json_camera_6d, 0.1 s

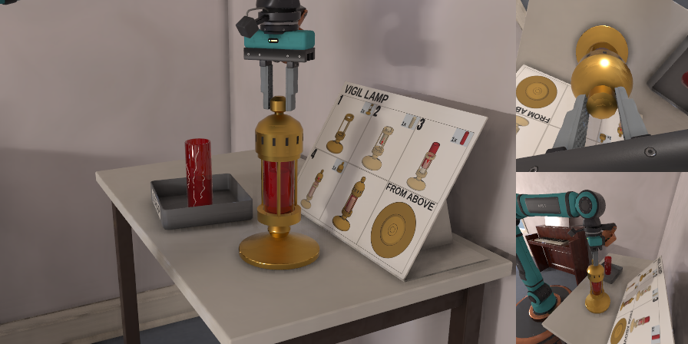R 36 -119 1050, 1 95 30, -90 -12 42, 31. Camera 482, -1 -95 -30
{"arm": {"position": [0.036, -0.119, 1.050], "rotation": [-0.433, 0.274, -0.859, -0.902, -0.121, 0.415], "gripper": 0.031}}

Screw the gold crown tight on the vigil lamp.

{"arm": {"position": [0.036, -0.119, 1.050], "rotation": [-0.863, 0.158, -0.480, -0.506, -0.254, 0.825], "gripper": 0.000}}
